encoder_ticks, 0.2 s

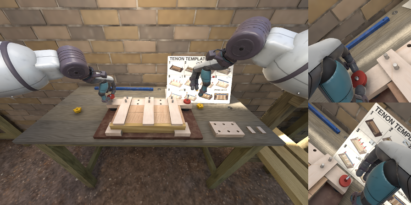R joints 123 51 -70 116 70 -80 44, 734 -130 169, 0 0 -100, 94 34 0, 40, tips 21 28 153, 30 88 154, 6 88 155. L joints 149 72 -109 123 66 -67 59, 701 329 97, 0 0 -100, -100 -4 0, 19, tips 24 -30 133, 25 -85 135, 9 -55 81. Torso joints 279. Camera 264 13 423, 79 12 -60, 15 -99 0
3451,2626,1250,3368,2849,1138,2554,40,21,28,153,30,88,154,6,88,155,3747,2868,802,3443,2803,1288,2714,19,24,-30,133,25,-85,135,9,-55,81,279

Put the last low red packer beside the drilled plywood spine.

3450,2625,1250,3368,2849,1138,2553,40,22,28,153,30,88,155,6,88,155,3746,2868,802,3443,2801,1289,2715,16,25,-31,132,26,-81,134,9,-54,82,279
